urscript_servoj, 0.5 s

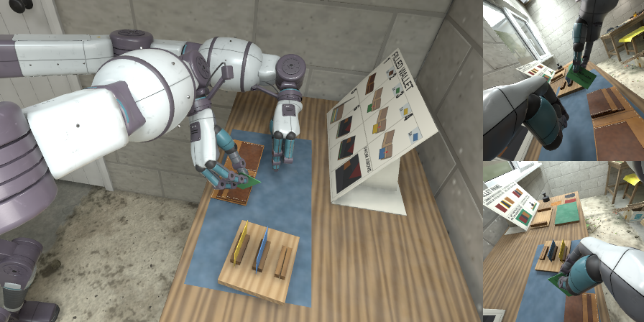R joints 141 5 -108 84 -103 104 24, 839 73 117, 68 -1 -73, -32 -90 -29, 0, tips 22 51 153, 29 66 154, 6 67 154. L joints 118 30 -79 43 137 -80 -81, 940 179 56, -3 -34 -94, -2 94 -34, 0, tips 30 -54 100, 26 -60 154, 8 -54 94. Torso joints 280. Base. Camera 817 -442 632, 3 74 -67, 100 1 5
servoj([2.4625, 0.0840, -1.8839, 1.4682, -1.7910, 1.8088, 0.4126]) # right
rq_move(255) # right
set_thumb([0.022, 0.051, 0.153]) # right
set_index([0.029, 0.066, 0.154]) # right
set_middle([0.006, 0.067, 0.154]) # right
servoj([2.0612, 0.5266, -1.3776, 0.7486, 2.3848, -1.4038, -1.4214]) # left
rq_move(255) # left
set_thumb([0.030, -0.054, 0.100]) # left
set_index([0.026, -0.060, 0.154]) # left
set_middle([0.008, -0.054, 0.094]) # left
set_torso([0.280])
set_base([0.000, 0.000, 0.0000])

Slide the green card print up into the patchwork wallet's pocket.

servoj([2.4124, 0.1499, -1.7913, 1.5455, -1.7625, 1.7281, 0.7278]) # right
set_thumb([0.025, 0.076, 0.142]) # right
set_index([0.029, 0.049, 0.146]) # right
set_middle([0.007, 0.059, 0.150]) # right
servoj([2.0576, 0.5253, -1.3779, 0.7455, 2.3850, -1.4037, -1.4245]) # left
set_thumb([0.031, -0.055, 0.101]) # left
set_middle([0.008, -0.054, 0.093]) # left
set_torso([0.283])
